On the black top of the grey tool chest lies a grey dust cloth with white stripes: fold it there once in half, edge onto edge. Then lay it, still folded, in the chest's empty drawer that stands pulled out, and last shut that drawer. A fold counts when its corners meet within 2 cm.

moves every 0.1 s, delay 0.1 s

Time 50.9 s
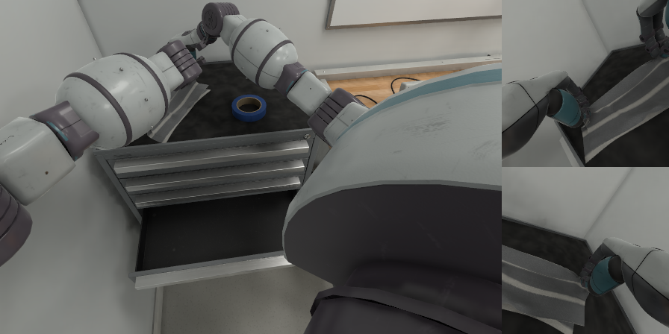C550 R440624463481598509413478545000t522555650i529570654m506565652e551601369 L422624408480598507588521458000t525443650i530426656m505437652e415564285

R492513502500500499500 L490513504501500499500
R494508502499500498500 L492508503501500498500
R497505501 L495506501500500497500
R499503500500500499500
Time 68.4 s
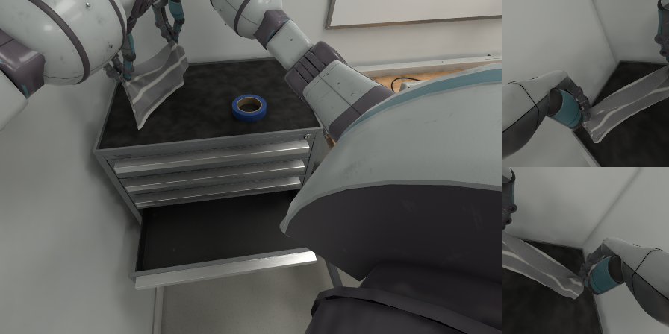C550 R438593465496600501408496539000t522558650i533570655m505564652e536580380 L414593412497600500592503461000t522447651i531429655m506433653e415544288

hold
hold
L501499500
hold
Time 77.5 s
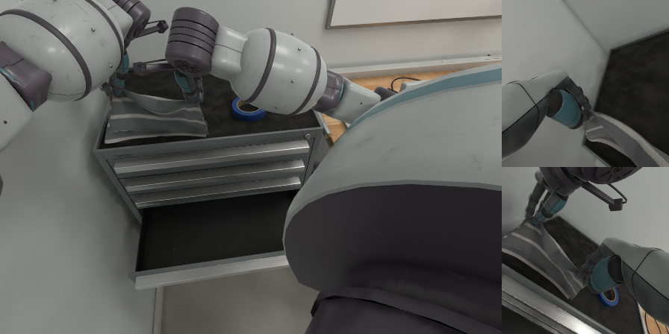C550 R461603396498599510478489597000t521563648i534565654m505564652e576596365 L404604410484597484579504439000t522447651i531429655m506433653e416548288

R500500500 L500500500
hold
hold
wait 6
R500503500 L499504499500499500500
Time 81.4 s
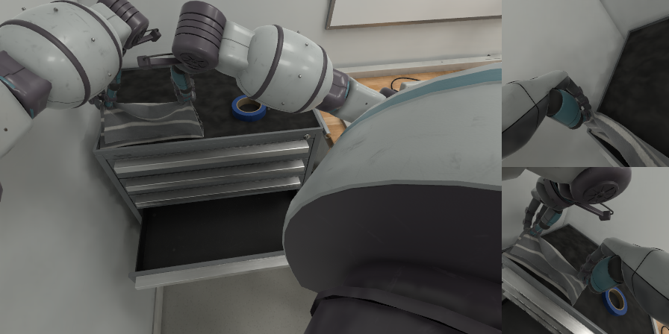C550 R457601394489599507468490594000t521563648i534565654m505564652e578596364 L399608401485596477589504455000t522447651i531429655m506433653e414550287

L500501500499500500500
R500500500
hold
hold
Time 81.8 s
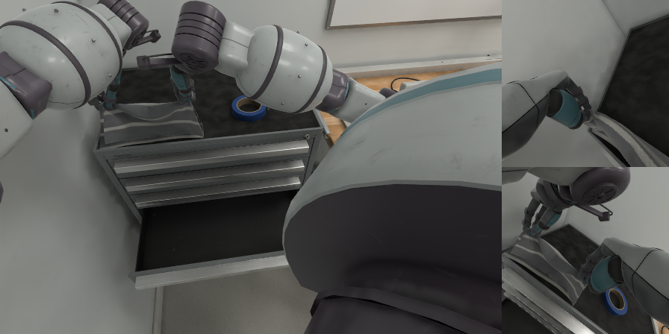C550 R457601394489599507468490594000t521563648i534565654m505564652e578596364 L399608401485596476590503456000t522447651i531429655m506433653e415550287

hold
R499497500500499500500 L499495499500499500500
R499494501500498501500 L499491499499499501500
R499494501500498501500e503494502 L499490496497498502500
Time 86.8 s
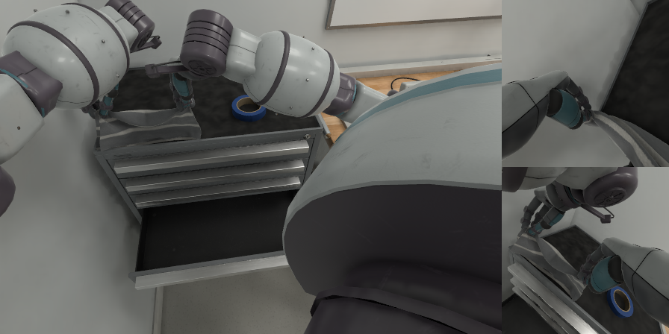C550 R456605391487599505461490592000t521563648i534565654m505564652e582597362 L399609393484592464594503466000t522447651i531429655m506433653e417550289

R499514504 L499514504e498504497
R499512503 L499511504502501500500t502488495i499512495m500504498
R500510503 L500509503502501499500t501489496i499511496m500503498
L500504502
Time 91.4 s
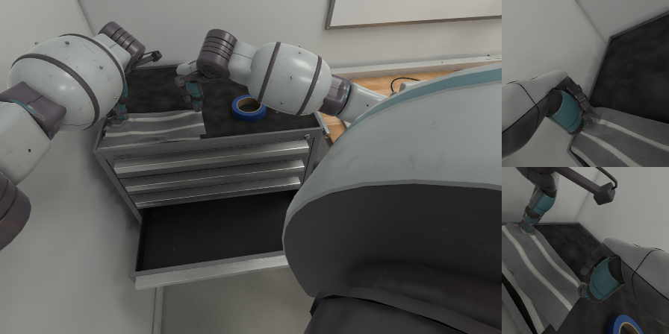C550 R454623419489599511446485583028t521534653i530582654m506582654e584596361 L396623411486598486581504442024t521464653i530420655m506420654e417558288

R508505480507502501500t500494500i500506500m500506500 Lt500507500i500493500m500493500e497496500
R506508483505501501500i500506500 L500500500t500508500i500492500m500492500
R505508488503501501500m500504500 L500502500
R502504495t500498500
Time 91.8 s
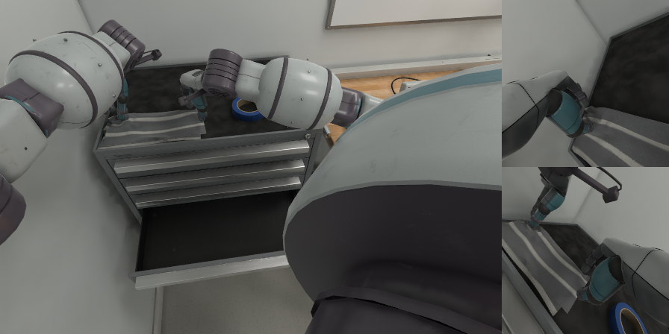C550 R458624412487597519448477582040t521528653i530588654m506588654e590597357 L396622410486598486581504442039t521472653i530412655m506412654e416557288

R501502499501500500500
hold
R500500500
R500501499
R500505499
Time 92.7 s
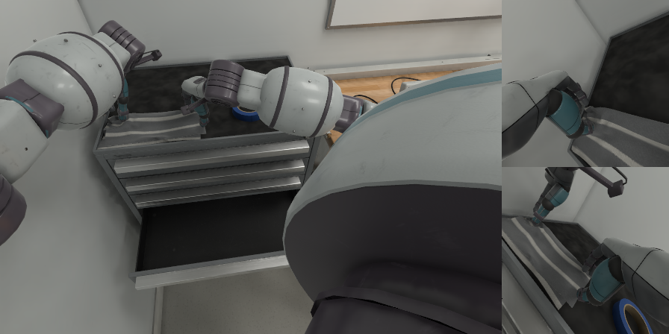C550 R458628411487597521449475582042t521527653i530589654m506589654e592600355 L396623410486598486581504442042t521473653i530411655m506411654e416557287

R501506499
R501503498
R501502495
R500502494
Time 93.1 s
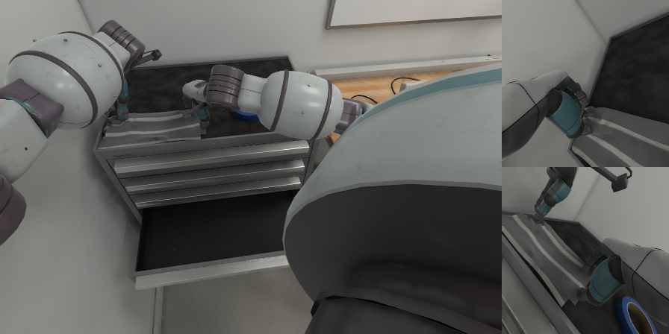C550 R458631410487597521449475582040t521529653i530589654m506589654e592600354 L396622411486598486581504442042t521473653i530411655m506411654e416557288

R500502494t501496501
R500501495
R500500497t502495501
R500497499t502494501
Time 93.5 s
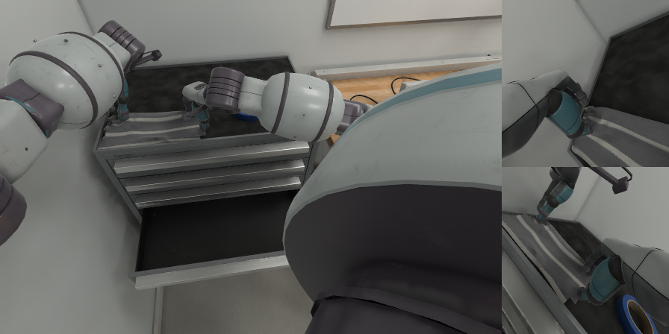C550 R458631408487597521449476582039t521529653i530589654m506589654e593600354 L396623411486598486581504442042t521473653i530411655m506411654e416557288

R499492501
R497489503t500497500
R496488504t499501500
R498493503t499502499
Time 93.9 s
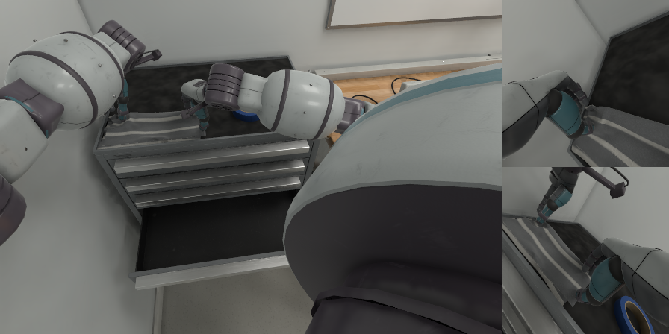C550 R458628408487597521449475582045t522524654i530589654m506589654e592600355 L396622410486598486581504442042t521473653i530411655m506411654e416557287

hold
Rt500502500
hold
hold
R502505502
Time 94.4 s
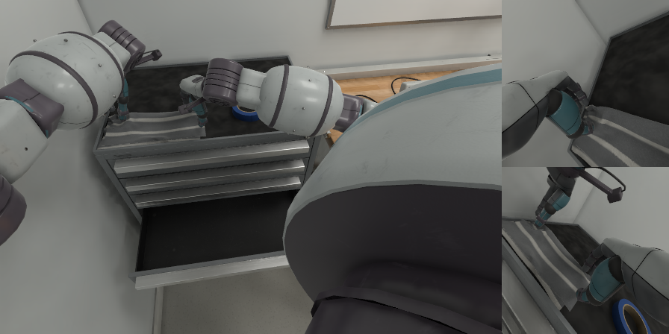C550 R457626409487597521449475582042t522527653i530589654m506589654e591599355 L396622410486598486581504442042t521473653i530411655m506411654e416557287

R504509503
R503511502
R501510500
R500507499
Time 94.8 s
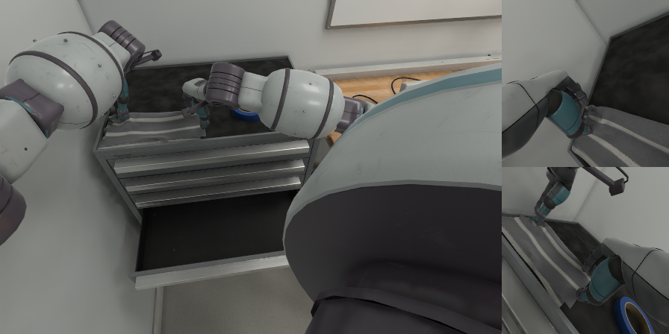C550 R458629410487597521449476582042t522527653i530589654m506589654e592600354 L396622410486598486581504442042t521473653i530411655m506411654e416557287

R500504499
R500503498t500499500
R501503496
R501502496
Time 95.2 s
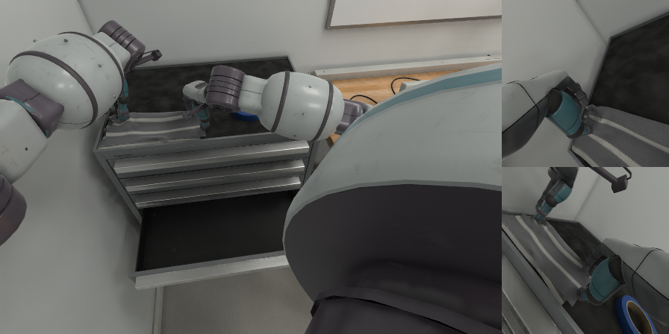C550 R459630409487597521449476582040t521529653i530589654m506589654e592601354 L396623411486598486581504442042t521473653i530411655m506411654e416557288

R500501496500500501500t500496500
R500497497500499503500 L500500501501500500500
R500492499500498505500t500496500e509493498 L499501501502500501500
R499487506500496508500 L498503501504499503500
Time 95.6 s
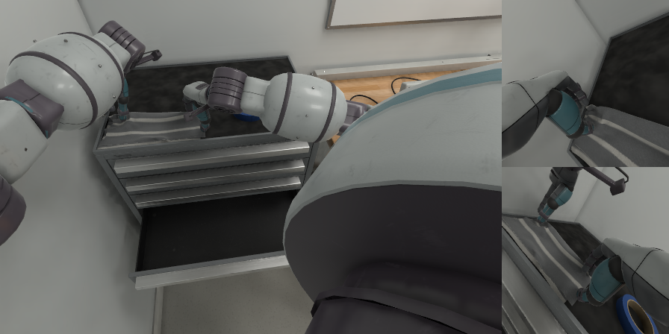C550 R459630408484597520449474582042t521526653i530589654m506589654e594601353 L396623411486598487581504442042t521473653i530411655m506411654e416557287

R495485513500495510500t500501500 L498504502506498504500
R487490521500495510500 L498507503507497505500
R480494527500495511500 L497507504508498505500
R480499525500495511500 L497508503507498504500e496513495
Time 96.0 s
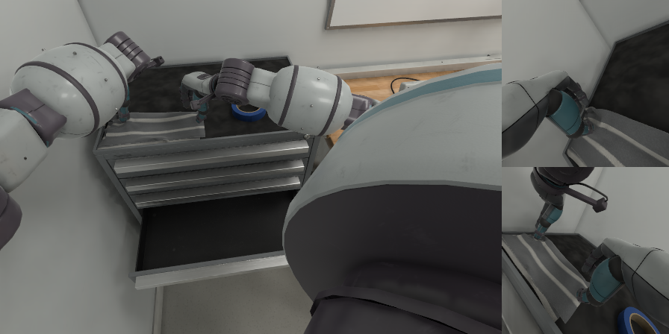C550 R454624414470593519447467578042t521526653i530589654m506589654e596598353 L395625413480598495582514445042t521473653i530411655m506411654e414559286

R485504517500495510500 L497509502505498503500e499516496
R491508511501496508500 L500510501
R495511508501497505500 L500510500
R497512505 L501510500
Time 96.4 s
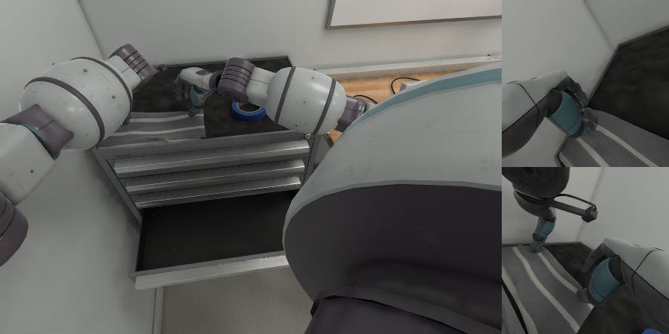C550 R448626421458589517447460575042t521527653i530589654m506589654e593601353 L394628413477597501583520448042t521473653i530411655m506411654e414564285

R498510502 L500508500
R500506502 L500505501500501500500
R501502504 L501505502500502500500t502501500
R502501508500500499500 L502505504501503500500
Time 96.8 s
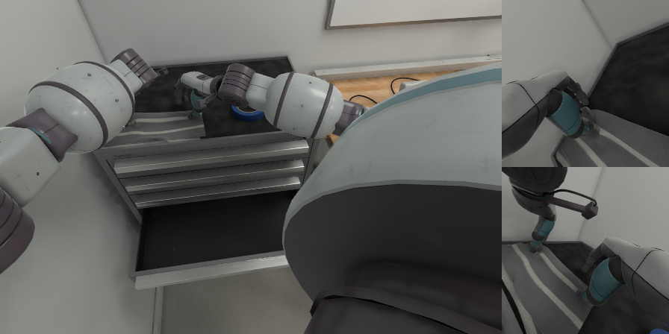C550 R448629423457588517446460574041t521527653i530589654m506589654e592603352 L394630414477597501582520447041t520472653i530411655m506411654e415566285

R502501511500500498500 L504504506501504500500t503502501
R502501514500500497500 L505504509502506500500
R503501517500500496500t500499501 L508504511502508500500
R504501521500500495500 L509504513503509500500t505503501
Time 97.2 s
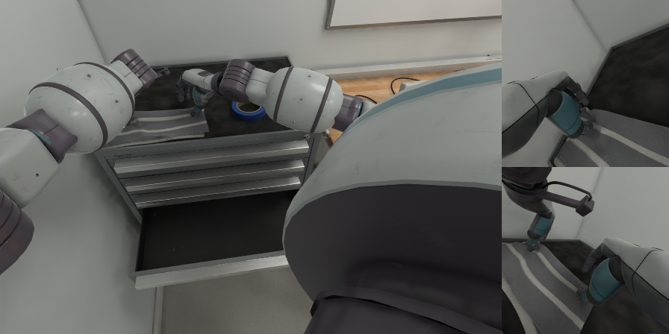C550 R449629427460590517445461574041t522528653i530589654m506589654e592601354 L396630417477597504578521442040t519471653i530411655m506411654e415566285

R505501525500500494500 L511504515503511499500t505504501
R505502526499500494500 L512504516503512499500t505505501
R505502526500501494500t499498500 L512504516503512499500
R504502525500501494500 L512504515504512499500t504505501e498501499
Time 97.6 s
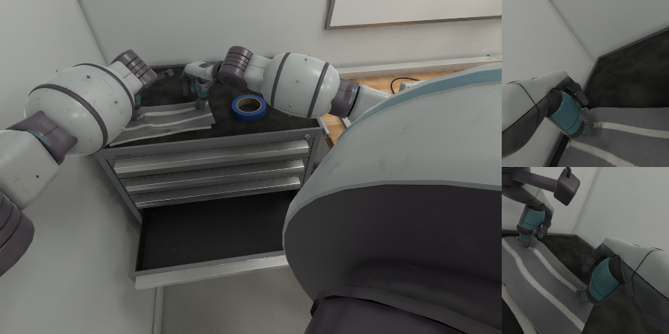C550 R451630437467593516442467574041t522528654i530589654m506589654e590594360 L401630422479597510568522430040t521472653i530411655m506411654e414567285

R504502524500500494500 L511504514504512498500t504505501e497501500
R503502522501499494500t498498500 L509505513503510499500
R502502519501500495500t498498500 L508505512502509499500
R501501515500500497500 L508505510502507499500
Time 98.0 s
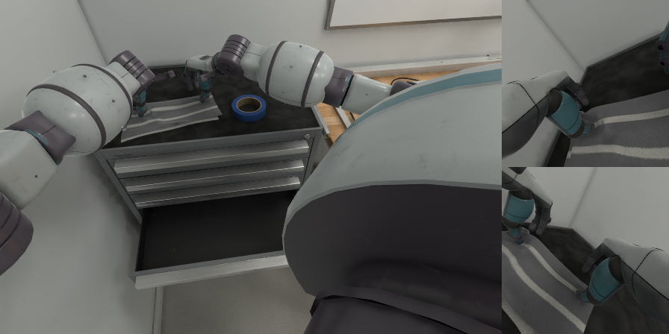C550 R453630446476596516439472574042t522527653i530589654m506589654e585591365 L405630428483597516557523421042t522473653i530411655m506411654e414566285

R501502511500500498500 L505505508502505499500t503505501
R501501509501500498500 L504505506502504499500
R500501506 L502505504
L501505502501501500500t503504501
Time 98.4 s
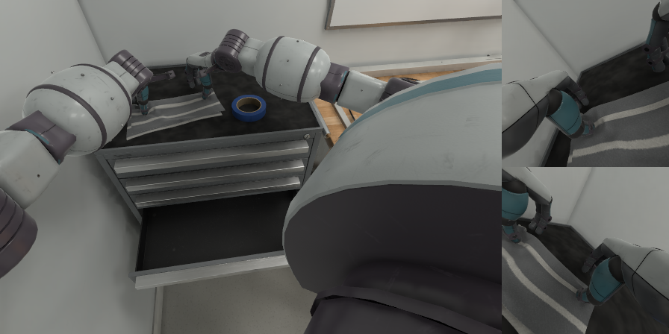C550 R454630450479596516438474574043t521526653i530589654m506589654e582590366 L407630431486597518552523418042t522474653i530411655m506411654e415567285

R500501502
Rt499500500
hold
R499501501500500499500 Lt502503501
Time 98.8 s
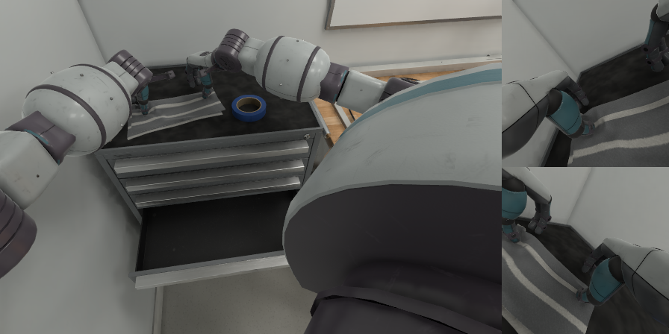C550 R454630450479596517438474574043t521526653i530589654m506589654e582590366 L407630431486597519551523417043t522474654i530411655m506411654e415567285

R499498501500502498500
R501494500501504497500
R506489497501503497500t501501500 Lt502503500
R512488493
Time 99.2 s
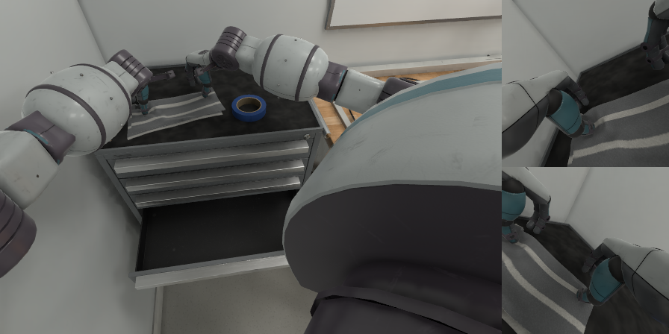C550 R455628450483597518440475576043t520526653i530589654m506589654e582590366 L407630431486597519551523417042t522474654i530411655m506411654e415567285

R522490487e528475498
R529495483500501500500e536467496
R529500483e535467494 L501505501
R523505484
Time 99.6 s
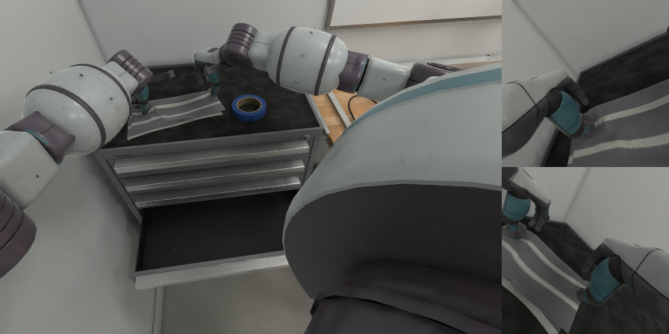C550 R464625444484597519441475577042t521527653i530589654m506589654e592580365 L407630431486597519551523417043t522474653i530411655m506411654e415567285

R513506490499499500500
R506506495 L499505501
hold
Lt501502501
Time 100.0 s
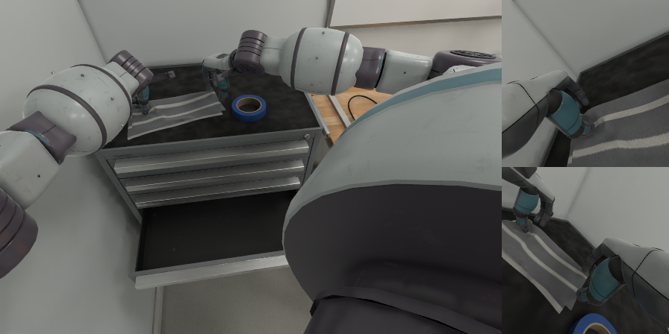C550 R470627440483597518440475576042t521527653i530589654m506589654e600573364 L407630431486597519551523417043t522474653i530411655m506411654e415567285

hold
R500501501
Lt501502500
hold
R500502502
Lt501501500
hold
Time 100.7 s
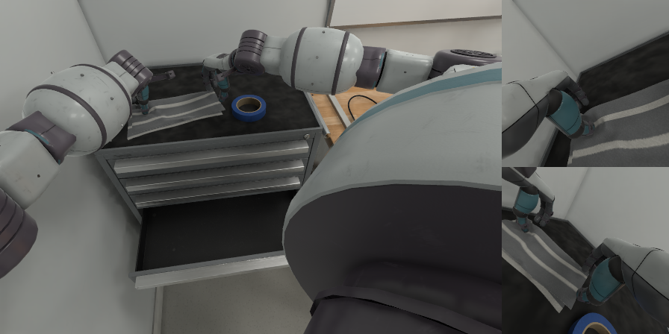C550 R470627440484597518440476576042t521527653i530589654m506589654e600573364 L407630431486597519551523417043t522474653i530411655m506411654e415567285

R499501501
hold
Lt500501500
R500504501
R500508501
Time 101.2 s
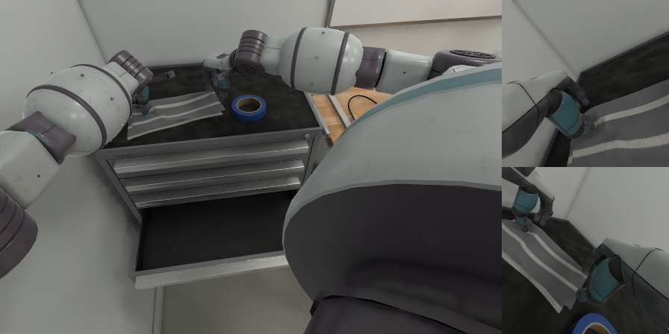C550 R470627440484597518440476576042t521527653i530589654m506589654e600573364 L407630431486597519551523417043t522474653i530411655m506411654e415567285

R500511501 Lt500501501
R500511501 L499505501
R500509500
hold
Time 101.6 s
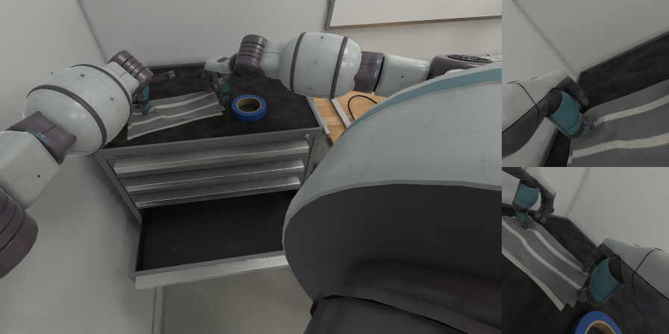C550 R470630440483597518440476577042t521527653i530589654m506589654e599575363 L407630431486597519551523417042t521474653i530411655m506411654e415567285

R500504500
R500503498 Lt501501500
R501503496t501498500
R502503494
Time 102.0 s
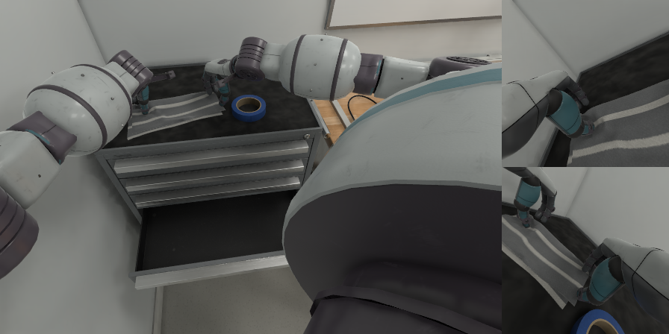C550 R470631440484597518440476576040t521528653i530589654m506589654e600575363 L407630431486597519551523417042t521473653i530411655m506411654e415567285

R502503493
R501503494
R501503496t501496501
hold
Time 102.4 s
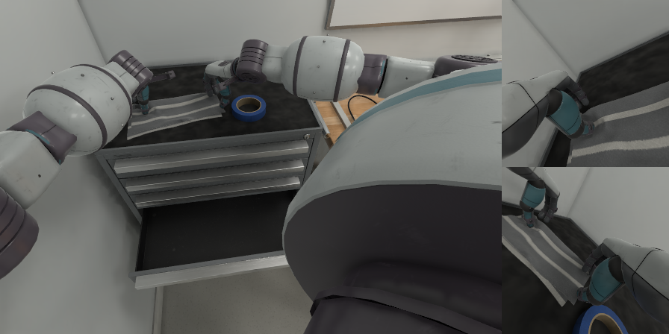C550 R471631437484597518440476576040t521529653i530589654m506589654e601574362 L407630431486597519551523417042t521473653i530411655m506411654e415567285

Rt500495501
R500503500
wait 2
Rt500495500
hold
R500501501t500495501
R500497501
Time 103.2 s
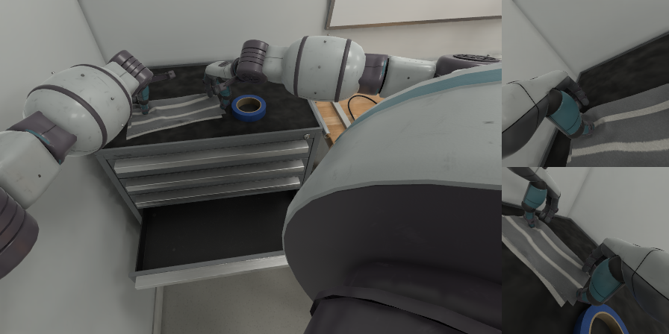C550 R471631436484597518440476576042t522526653i530589654m506589654e602574362 L407630431486597519551523417042t521473653i530411655m506411654e415567285

R500494498499503501500t500502500i500497500m500497500
R501492494496509504500t500506499i500498500m500499500
R502494491495514506500t501516497i500492499m500496499
R502498490494516507500t500503500i500499500m500498500
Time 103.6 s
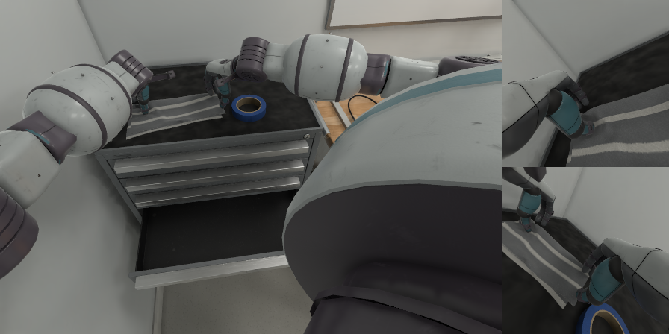C550 R471628434481597516448476582039t522528653i530587654m506587654e602575361 L407630431486597519551523417042t521473653i530411655m506411654e415567285

R502502490494516506500t500502500i500496500m500496500
R501502491494516506500t499500501i500497501m500496501e495522493
R501502491494515505500m500496500e496520493
R501501492494514505500t500503500i500497500m500497500e495520493
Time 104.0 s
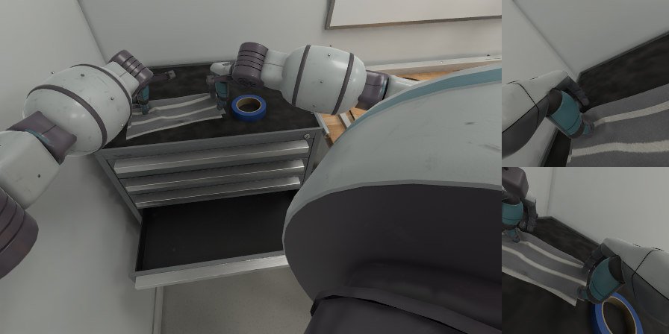C550 R472628429475596512471480594029t521533653i530582655m506583655e602585357 L407630431486597519551523417042t521473653i530411655m506411654e415567285

R501502493495512505500t501507499i500494499m500497499
R501504495496510504500t502518495i500487496m500494498
R501506497497508502500t500501500i500501500m500499500 Lt500502501
R500506497498505501500i500505501m500501501
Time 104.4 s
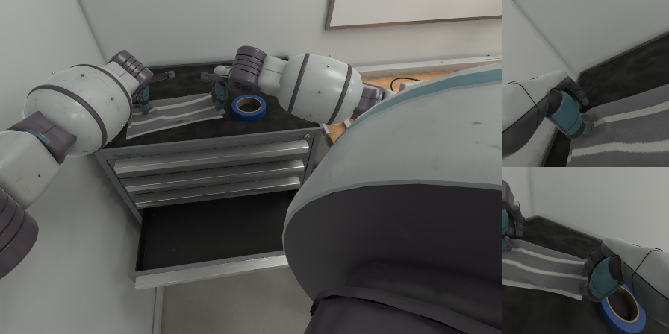C550 R472628426470595511488485598010t523544651i530572653m506578653e600593354 L407630431486597519551523417042t522473653i530411655m506411654e415567285

R499506497
hold
R500502500500500500500t500498501
hold
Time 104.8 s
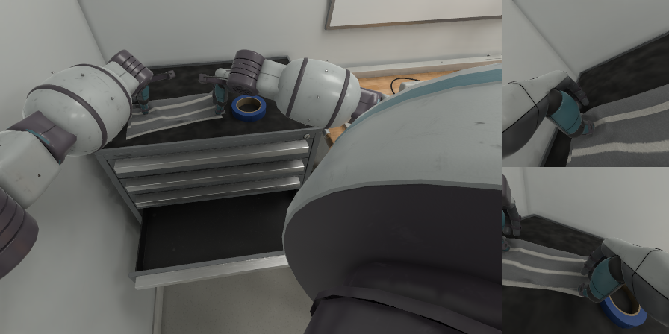C550 R472630425470595510491487599022t522537653i530580654m506580654e599596353 L407630431486597519551523417042t521473654i530411655m506411654e415567285

hold
R500503500t500499500i500501500m500501500
R500505499499499500500 Lt500502500
R500507499500499500500
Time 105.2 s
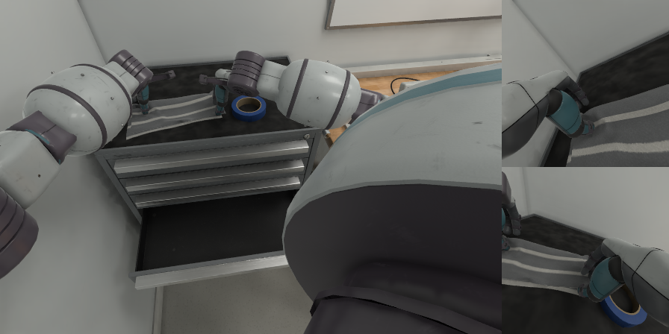C550 R473631425470595510491487599024t521535653i530580655m506580654e600596352 L407630431486597519551523417042t521473654i530411655m506411654e415567285

R500507501
R500506501
Rt500502500i500499500m500498500
R500504500501501500500t500503500m500499500 Lt500503500
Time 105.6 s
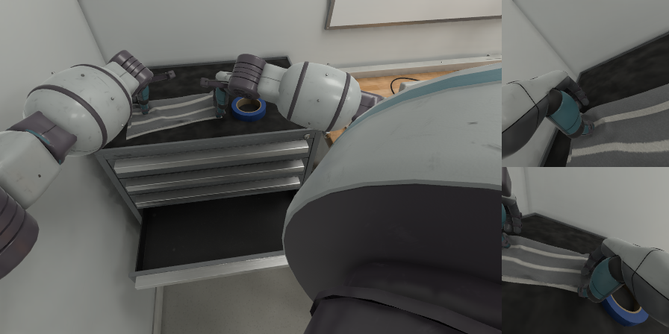C550 R473632425469595510490486599025t522536653i530581655m506581654e600597352 L407630431486597519551523417042t521473653i530411655m506411654e415567285

R500503499502503500500t500508498i500495499m500498499
R500503498502504500500t501516496i500490497m500495498
R500503498502504500500t501518494i500488496m500493497
R500502498502504500500t502523492i499485495m500491497
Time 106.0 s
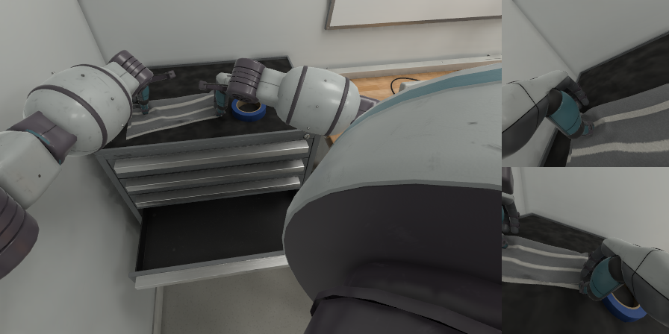C550 R473632424470594513494484599007t523547651i530573653m506577653e600599350 L407630431486597519551523417042t521473653i530411655m506411654e415567285

R500501498503504500500t499489504i500507503m500503502
R500501497503504500500t498488505i500505503m500502503
R500501498502505500500t500493503i500503502m500503502
R500501499t501514495i500490497m500494498e497503500 Lt501502501
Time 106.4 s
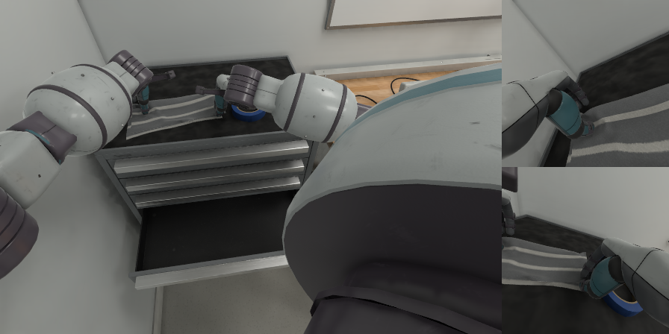C550 R473632423471594519500480598009t522546652i530575654m506575654e599602349 L407630431486597519551523417042t521473653i530411655m506411654e415567285

Rt502523491i500484494m500491496e500499502
Rt501514495i500490497m500494498
Rt499488504i500505502m500503502
Lt501503501
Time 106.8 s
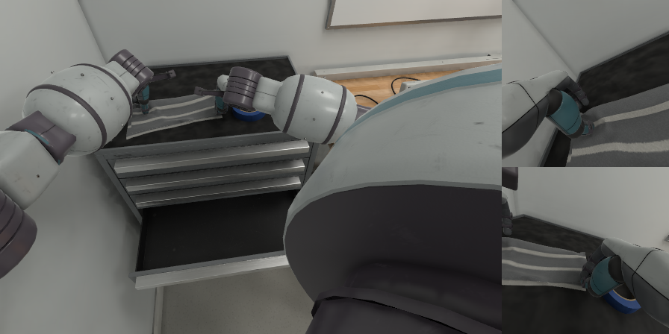C550 R474632422471594520502480598000t522555649i530569653m506568651e598602349 L408629431486597519551523417042t521473653i530411655m506411654e415567285

hold
Rm500502501
Rt500495501
hold
R499499501t499494501 Lt500503500
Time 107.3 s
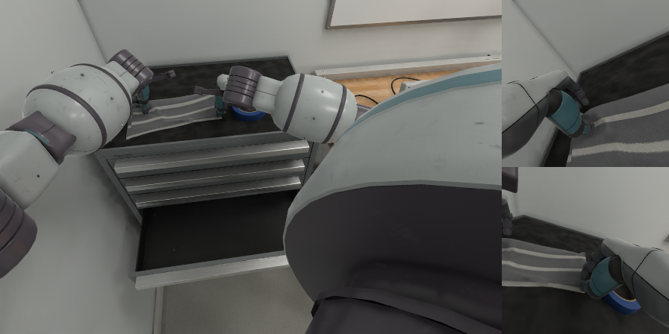C550 R474632422471594520502480598008t522545653i530573654m506573654e598602349 L408629431486597519551523417042t522473654i530411655m506411654e415567285

R499496501t499493501i500502500m500502500
R499496503499498500500t499489501i500505500m500506500
R499498504498495499500i500509500m500509500
R500500504497494499500t500492500i500511500m500510500
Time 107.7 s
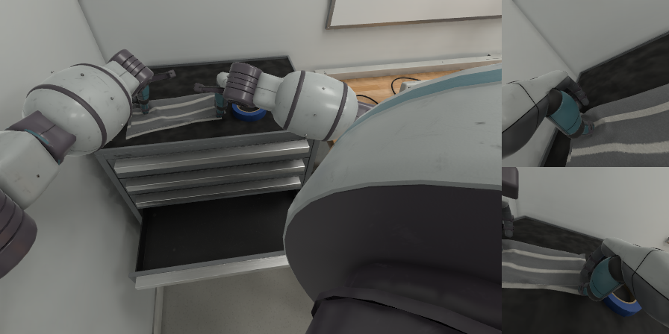C550 R474630423471594518500481598020t521536654i530576654m506577654e599601349 L408629431486597519551523417042t521473653i530411655m506411654e415567285

R500500504496494500500m500508500
R499500505496493500500m500504500
R499500505496493500500
R499501504496494500500
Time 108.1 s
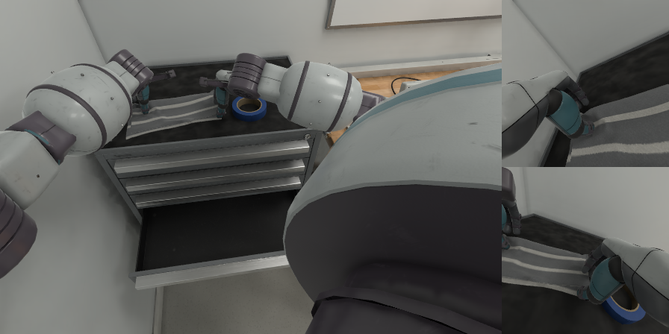C550 R473630424470595511491486599035t521530654i530586654m506586654e600597351 L408629431486597519551523417042t521473653i530411655m506411654e415567285

R499501504497494500500
R499500503498496500500
R500501502
R500504501 Lt501503500
